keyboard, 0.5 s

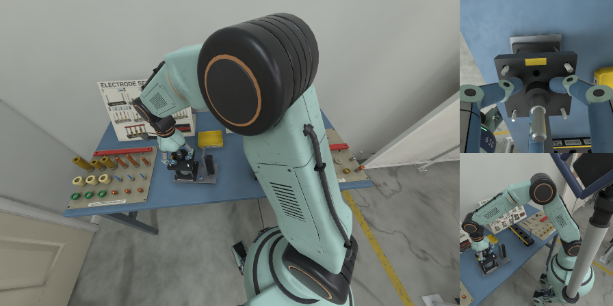R -204 517 352, 2 100 1, 57 -2 82, 39, tips 0 -28 145, 24 13 145, -24 14 145. Base. Head -24 54. Camera 1520, 0 81 58, 100 0 0

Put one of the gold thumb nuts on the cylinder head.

> d1 r31 z10 thumb 0 2 -1 index -3 -2 -1 middle 3 -2 -1
